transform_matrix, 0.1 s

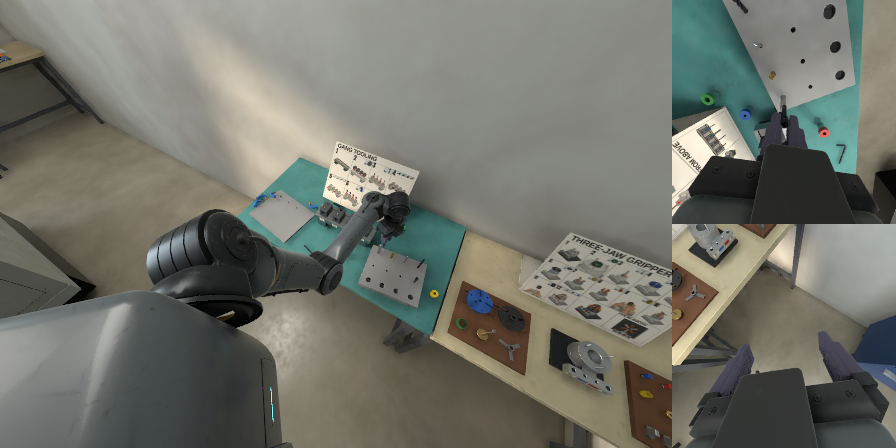R 531 -294 1105, 61 -11 -79, -4 -99 11, 94. L 482 465 1030, 0 0 -100, -94 -33 0, 11. Base. Head 76 56. Camera 177 69 1800, 14 55 -83, 97 -24 0
right matrix: 0.793 -0.042 0.608 0.531 0.035 -0.993 -0.115 -0.294 0.608 0.112 -0.786 1.105; gripper: 0.094
left matrix: 0.332 -0.943 -0.004 0.482 -0.943 -0.332 -0.003 0.465 0.002 0.005 -1.000 1.030; gripper: 0.011
base: 0.000 0.000 0.000
head: 1.327 0.972

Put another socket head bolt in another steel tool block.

right matrix: 0.793 -0.043 0.607 0.531 0.035 -0.993 -0.115 -0.294 0.608 0.112 -0.786 1.105
left matrix: 0.316 -0.949 -0.004 0.469 -0.949 -0.316 -0.003 0.498 0.001 0.005 -1.000 1.041; gripper: 0.000
